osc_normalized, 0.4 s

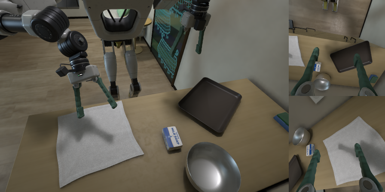R 698 -203 995, 67 16 -72, -15 -93 -34, 124. L 545 220 1110, 0 0 -100, 0 100 0, 124. Camera 1045 -147 1429, -64 24 -73, 28 96 7

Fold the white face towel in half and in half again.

[0.042, 0.123, 0.071, -0.290, -0.139, 0.219, -1.00, 0.000, 0.000, 0.000, 0.000, 0.000, 0.000, -1.00]
